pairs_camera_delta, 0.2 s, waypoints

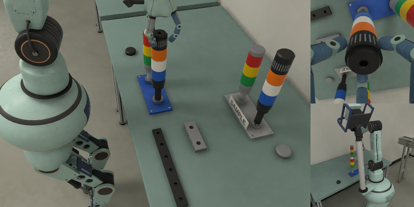R 12 -205 884, -1 69 73, 51 -62 60, 53, tips 0 -32 146, 29 17 146, -33 19 146. Base. Camera 804, 1 -69 -73

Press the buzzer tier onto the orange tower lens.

position x=-1 y=-24 z=-20 grip=+15 thumb thumb_x=+0 thumb_y=-8 thumb_z=+0 index index_x=+8 index_y=+4 index_z=+1 middle middle_x=-3 middle_y=+2 middle_z=+0 | base forward=+0 left=+0 turn_left=+0.0
